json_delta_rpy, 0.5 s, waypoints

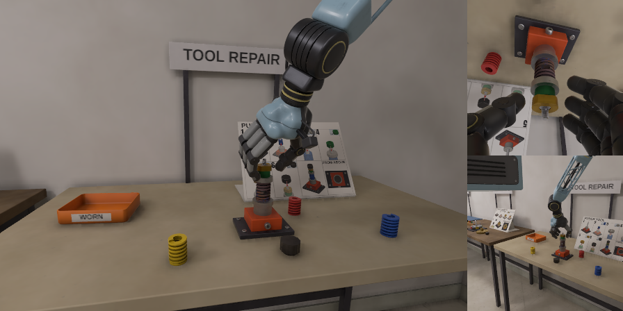R 679 353 997, 44 26 -86, -46 89 4, 54, tips 0 -40 176, 30 38 178, 0 38 178, -30 37 178. Camera 90 371 1124, 98 11 -18, 11 -99 1

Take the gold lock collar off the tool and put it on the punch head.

{"arm": {"position": {"x": 6.6, "y": 3.7, "z": -2.2}, "rotation": {"roll": 0.3, "pitch": -0.4, "yaw": 0.1}, "grip": 0.28, "thumb": {"thumb_x": 0.0, "thumb_y": 5.2, "thumb_z": 0.0}, "index": {"index_x": 0.0, "index_y": -4.5, "index_z": 0.0}, "middle": {"middle_x": 0.0, "middle_y": -5.3, "middle_z": 0.0}, "ring": {"ring_x": 0.0, "ring_y": -4.8, "ring_z": 0.0}}}
